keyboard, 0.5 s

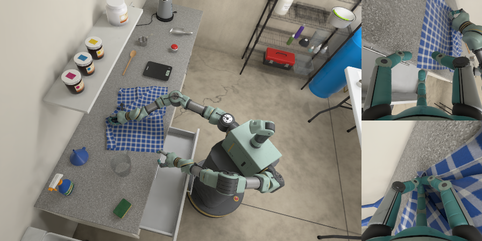R -356 1419 805, -86 51 7, 51 86 -4, 0, tips 0 -7 147, 8 2 146, -8 3 146. L 15 1349 519, -63 62 47, -49 -79 37, 48, tips 0 32 147, 28 -16 146, -28 -16 146. Camera 2348, 9 86 50, 99 -10 0

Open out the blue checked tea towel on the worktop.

R> a3 r3 s1 z55 thumb 0 -55 19 index 55 33 28 middle -55 32 28 L> x1
